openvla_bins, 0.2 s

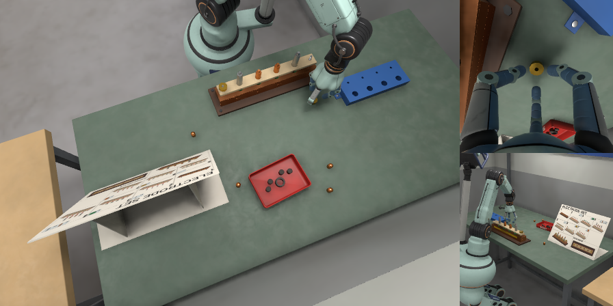R 304 -205 804, 2 30 95, 37 89 -29, 41, tips 0 -28 146, 25 14 147, -25 14 146. Base. Camera 760, -2 -30 -95

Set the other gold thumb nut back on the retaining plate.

128 130 134 128 128 128 73 128 128 128 128 128 128 128 128 128 128 128 128
